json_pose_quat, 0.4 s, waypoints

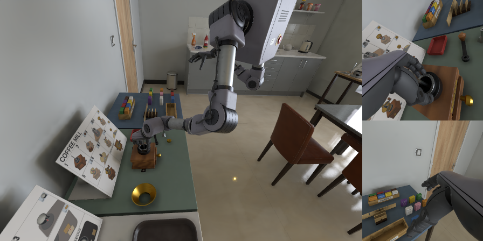R 441 -204 409, 29 49 -82, 96 -12 27, 96, tips 15 -12 123, 26 105 124, 5 106 125, -16 106 122, -40 102 103. L 285 443 115, -1 2 -100, -100 0 1, 50, tips 15 -12 125, 23 -77 125, 5 -78 126, -12 -42 56, -28 -40 51. Base. Camera -267 833 759, 50 -65 -57, -76 -65 6
{"right": {"position": [0.441, -0.204, 0.409], "rotation": [0.081, -0.692, -0.657, -0.289], "gripper": 0.096, "thumb": [0.015, -0.012, 0.123], "index": [0.026, 0.105, 0.124], "middle": [0.005, 0.106, 0.125], "ring": [-0.016, 0.106, 0.122], "little": [-0.040, 0.102, 0.103]}, "left": {"position": [0.285, 0.443, 0.115], "rotation": [0.001, -0.707, 0.707, 0.010], "gripper": 0.050, "thumb": [0.015, -0.012, 0.125], "index": [0.023, -0.077, 0.125], "middle": [0.005, -0.078, 0.126], "ring": [-0.012, -0.042, 0.056], "little": [-0.028, -0.040, 0.051]}, "base": [0.000, 0.000, 0.000]}

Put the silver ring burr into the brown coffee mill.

{"right": {"position": [0.442, -0.205, 0.409]}, "left": {"position": [0.278, 0.455, 0.149], "rotation": [-0.037, -0.706, 0.706, 0.048], "gripper": 0.051, "thumb": [0.015, -0.016, 0.125], "index": [0.023, -0.076, 0.125], "middle": [0.005, -0.077, 0.126], "ring": [-0.012, -0.040, 0.066], "little": [-0.027, -0.037, 0.060]}}
